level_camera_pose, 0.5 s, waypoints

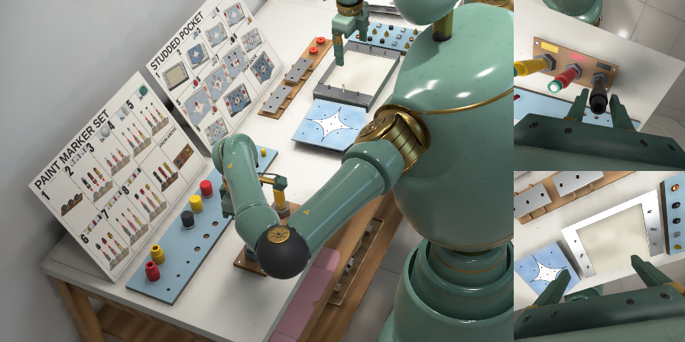R 112 1236 1710, 0 100 0, 58 0 81, 110. L -163 1261 1138, 0 100 1, -38 1 -93, 39. Base. Camera 1379, -8 69 72, 99 11 0
R528809677500600500558500581110 L459815535500600501462501407039 B500500500

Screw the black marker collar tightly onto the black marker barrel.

R528809678 L460815535500600501564501423039
